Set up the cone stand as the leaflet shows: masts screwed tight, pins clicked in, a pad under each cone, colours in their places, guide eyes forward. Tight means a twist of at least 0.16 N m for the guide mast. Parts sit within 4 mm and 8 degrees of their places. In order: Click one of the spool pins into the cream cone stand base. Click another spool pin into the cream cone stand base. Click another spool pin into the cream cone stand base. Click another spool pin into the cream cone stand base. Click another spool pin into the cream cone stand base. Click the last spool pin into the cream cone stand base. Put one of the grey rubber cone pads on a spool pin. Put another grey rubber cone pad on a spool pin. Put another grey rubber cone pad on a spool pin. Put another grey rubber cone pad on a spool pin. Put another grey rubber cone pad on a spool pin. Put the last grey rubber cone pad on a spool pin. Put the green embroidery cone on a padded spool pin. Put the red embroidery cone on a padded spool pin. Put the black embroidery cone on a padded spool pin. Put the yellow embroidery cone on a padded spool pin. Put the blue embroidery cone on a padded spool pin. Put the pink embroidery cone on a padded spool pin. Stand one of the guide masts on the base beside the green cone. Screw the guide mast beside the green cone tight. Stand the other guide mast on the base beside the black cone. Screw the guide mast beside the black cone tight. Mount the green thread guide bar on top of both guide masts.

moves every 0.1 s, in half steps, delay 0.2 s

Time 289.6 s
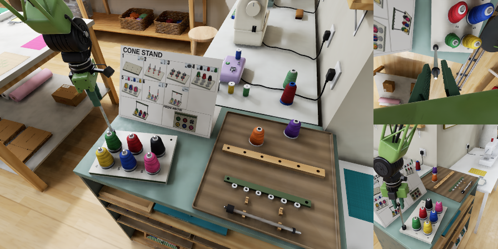C547 R416626396500600500526500403025e411468329

R500500500500438500500
R500500498500438500500
R500500498500438500500
R498500500500438502500
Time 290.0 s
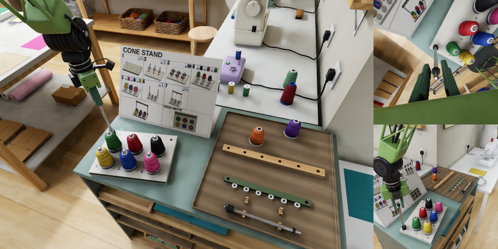C547 R416626396500600500566500425025e410468329

R500500500500438502500
R500500500500438500500
R500500500500438500500
R500500500500438500500
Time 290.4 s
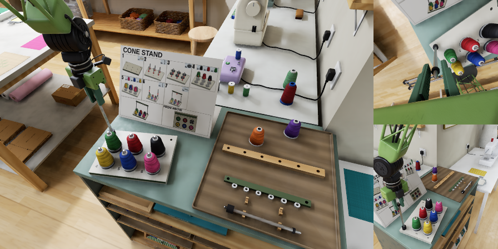C547 R416626396500600500593500463025e411468329

R500500500500438500500
R500500500500438500500
R500500500500436500500
R502500500500438500500
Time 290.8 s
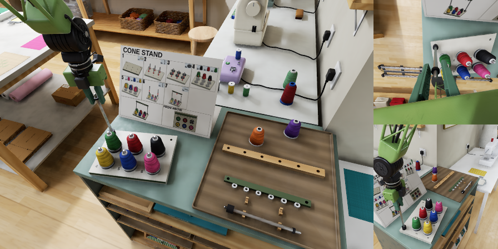C547 R416626397500600500599500514025e410468329

R500500502500448500500
R500500502500470500500
hold
hold
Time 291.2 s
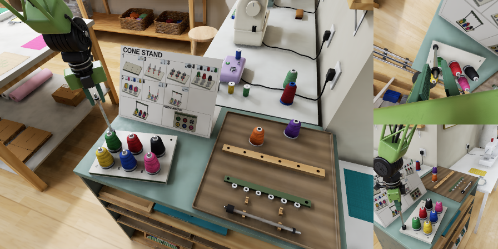C547 R416626397500600500590500543025e410468329

hold
R498500498
hold
hold
hold
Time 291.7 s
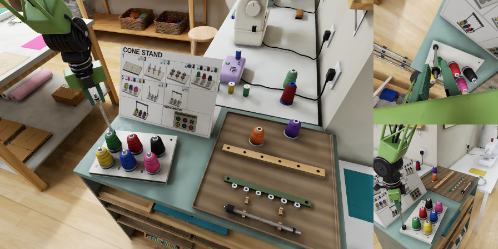C547 R416626397500600500590500544025e410468329

R500500500500500500475
hold
hold
hold
R500500500
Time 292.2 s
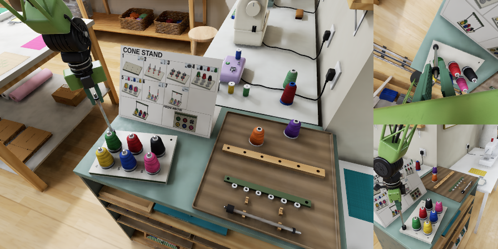C547 R416626397500600500590500544015e410468329

hold
hold
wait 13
R500500500500512500500
R500500500500540500500
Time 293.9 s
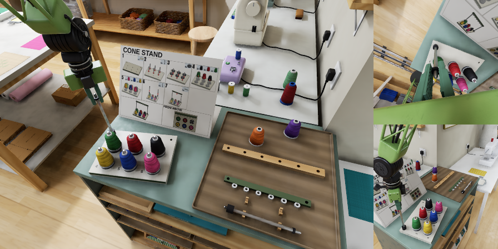C547 R416626397500600500590500544015e410468329

R500500500500562500500
R500500500500572500500
R500500500500574500500
R500500500500574500500
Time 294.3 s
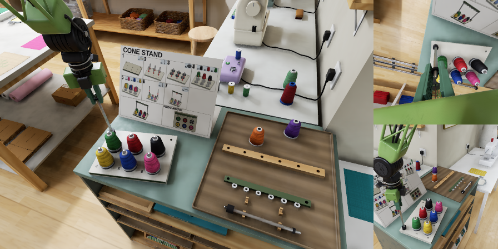C547 R416626397500600500600500499015e411468329

R500500500500572500500
R500500500500572500500
R500500500500574500500
R500500500500574500500
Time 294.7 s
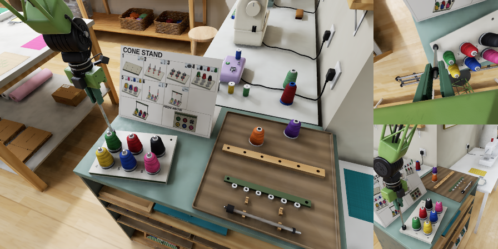C547 R416626396500600500588500453015e411468329

R500500500500572500500
R500500500500572500500
R500500500500574500500
R500500500500574500500
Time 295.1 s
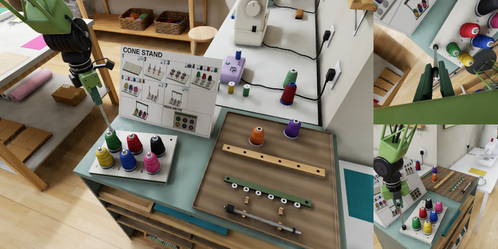C547 R416626396500600500551500414015e411468329

R500500500498572500500
R500500500498572500500
R500500500500574500500
R500500500500574500500
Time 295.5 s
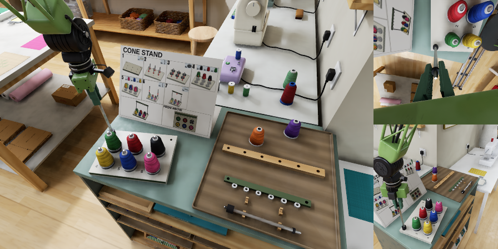C547 R416626396500600500493500400015e411468330

R500500500498572500500
R500500500500572500500
R500500500500574500500
R500500500500574500500
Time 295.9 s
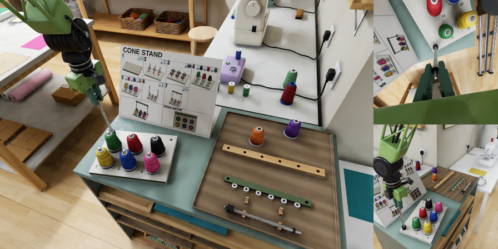C547 R416626396500600500448500415015e411468329

R500500500500572500500
R500500500500564500500
R500500500500538500500
hold
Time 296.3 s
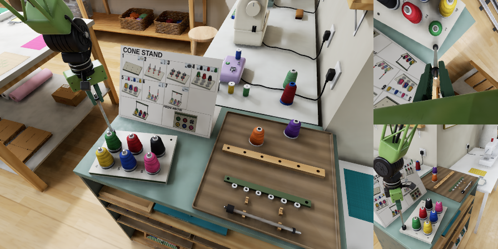C547 R416626396500600500412500452015e411468329

hold
R500500500500500500514
R500500500500500500510
hold
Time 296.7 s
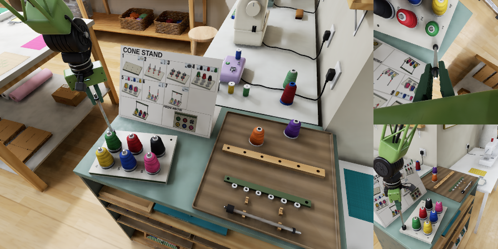C547 R416626396500600500410500457016e411468329

hold
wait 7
R500500500500492500500
R500500500500470500500
R500500500500448500500
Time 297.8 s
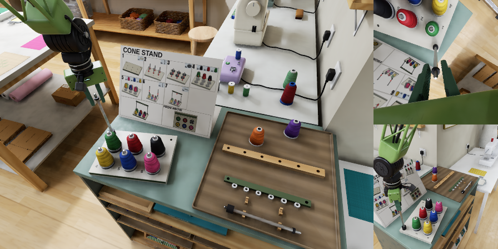C547 R416626396500600500411500455025e411468329

R500500500500438500500
R500500500500438500500
R500500500500438500500
R500500498500438500500
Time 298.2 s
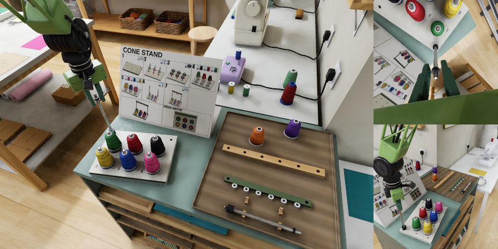C547 R416626396500600500432500426025e411468329

R500500498500438500500
R500500500500438500500
R500500500500438500500
R500500500500438500500
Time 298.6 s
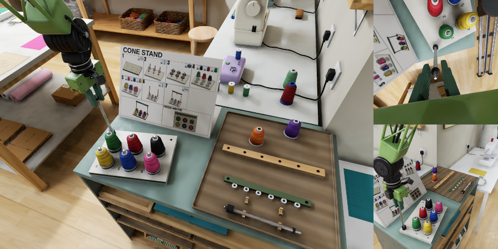C547 R416626396500600500472500404025e411468329

R500500500500438500500
R500500500500436500500
R500500500498436500500
R500500500498438500500
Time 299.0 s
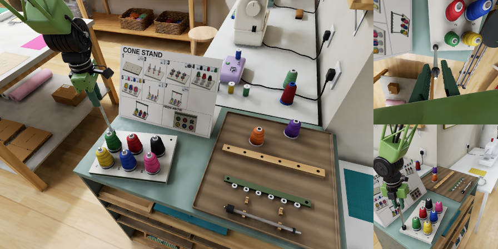C547 R416626396500600500525500403025e411468329

R500500500500438500500
R500500500500438502500
R500500498500438502500
R500502500500438500500
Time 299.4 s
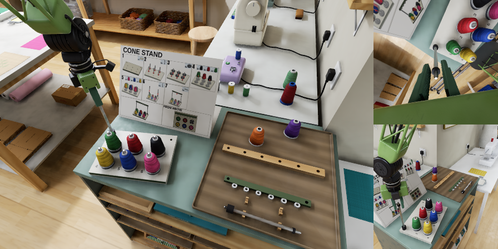C547 R416626396500600500566500425025e411468330

R500500500500438500500
R500500500500438500500
R500500500500438500500
R500500500500438500500
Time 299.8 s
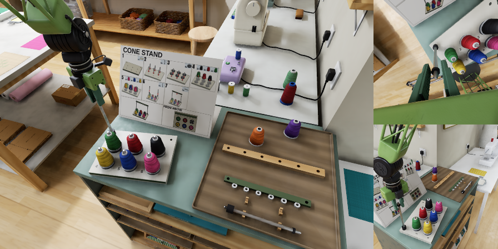C547 R416626397500600499590500457025e411468330

R500500500500438500500
R500500500500438500500
R500500500500438500500
R500500500500438500500
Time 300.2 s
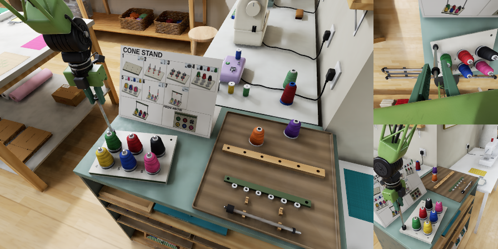C547 R416626397500600499600500502025e410468330

R500500500500446500500
R500500500500468500500
hold
hold
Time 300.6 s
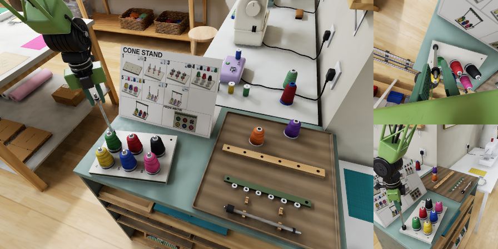C547 R416626397500600499590500543025e410468330

hold
hold
hold
hold
R500500500500500500475
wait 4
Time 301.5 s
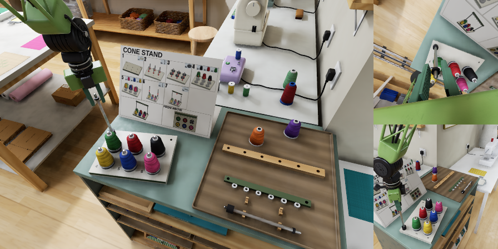C547 R416626397500600499590500543025e410468330

hold
hold
hold
hold
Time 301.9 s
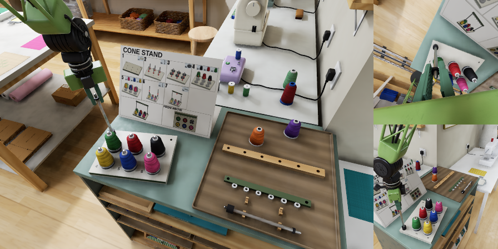C547 R416626397500600499590500543015e410468330

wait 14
R500500500500510500500
R500500500500536500500
R500500500500560500500
R500500500500572500500
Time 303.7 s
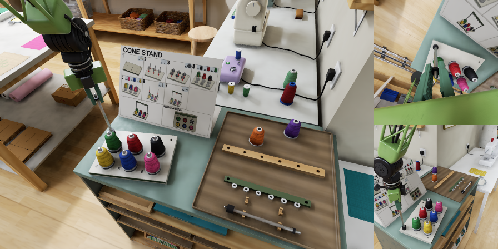C547 R416626397500600499593500538015e410468330

R500500500500574500500
R500500500500572500500
R500500500500572500500
R500500500500574500500
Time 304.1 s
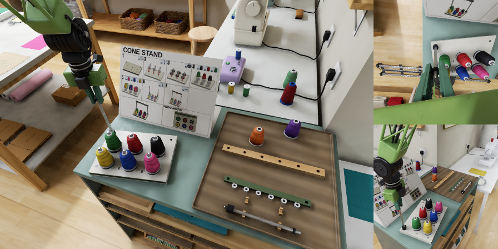C547 R416626397500600499598500480015e411468330

R500500500500574500500
R500500500500572500500
R500500500500572500500
R500500500500574500500
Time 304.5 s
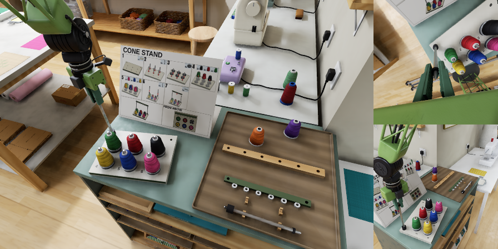C547 R416626396499600500573500432015e411468330

R500500500500574500500
R500500500500572500500
R500500500500572500500
R500500500500574500500
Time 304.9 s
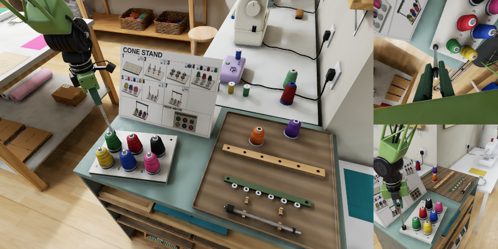C547 R416626396499600500534500406015e411468330

R500500500500574500500
R500500500500572500500
R500500500500572500500
R500500500500574500500
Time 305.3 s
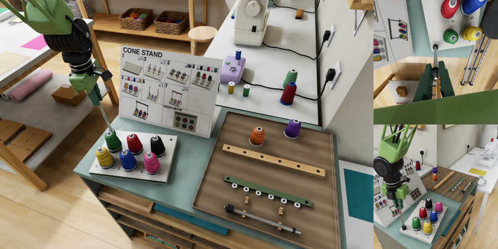C547 R416626396499600500480500402015e411468330

R500500500500574500500
R500500500500574500500
R500500500500572500500
R500500500500566500500
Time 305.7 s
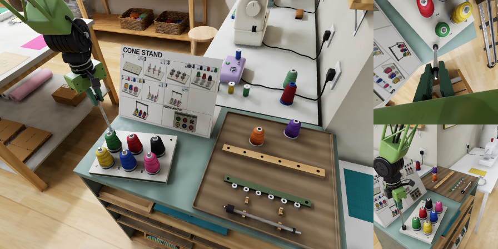C547 R416626396500600501432500426015e411468329

R500500500500540500500
hold
hold
R500500500500500500514
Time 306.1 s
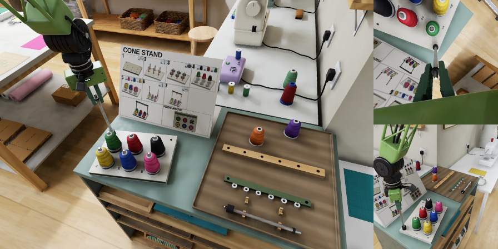C547 R416626395500600501410500457015e411468329

R500500500500500500510
hold
hold
hold
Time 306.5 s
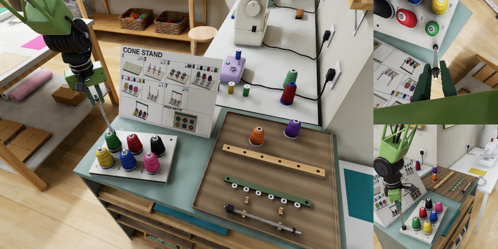C547 R416626395500600501410500457025e411468329

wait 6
R500500500500494500500
R500500500500472500500
R500500500500450500500
R500500500500440500500
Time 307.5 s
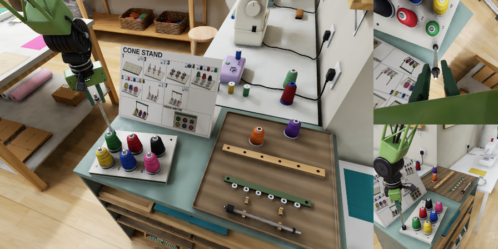C547 R416626395500600501414500449025e411468329

R500500500500436500500
R500500500500436500500
R500500500500438500500
R500500500500438500500
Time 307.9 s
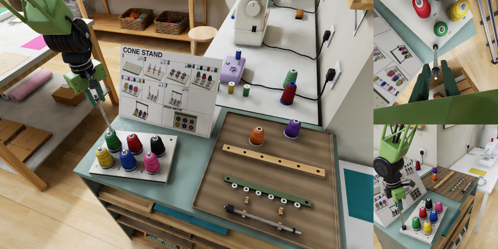C547 R416626396500600500446500416025e411468329

R500500500500438500500
R500500500500438500500
R500500498500438500500
R500500498500438500500
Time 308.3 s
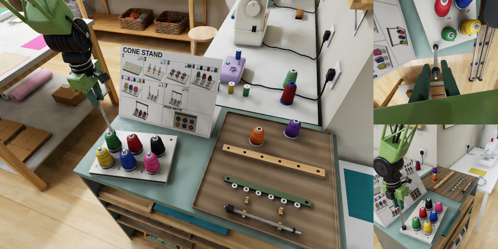C547 R416626396499600500495500400025e411468330

R500500500500438500500
R500500500498438500500
R500500500498438500500
R500500500500438502500
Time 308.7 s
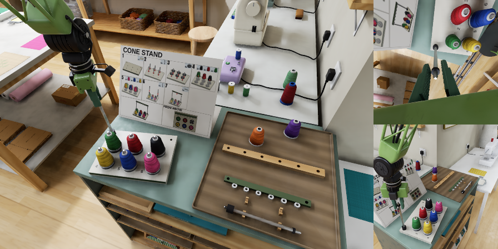C547 R416626396500600500535500406025e411468330

R500500500500438502500
R500500500500438500500
R498500500500438500500
R498500500500438500500
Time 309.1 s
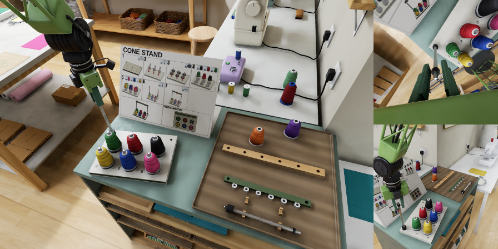C547 R416626396499600499573500432025e411469330

R500500500500438500500
R500500500500438500500
R502500500500438500500
R502500500500438500500
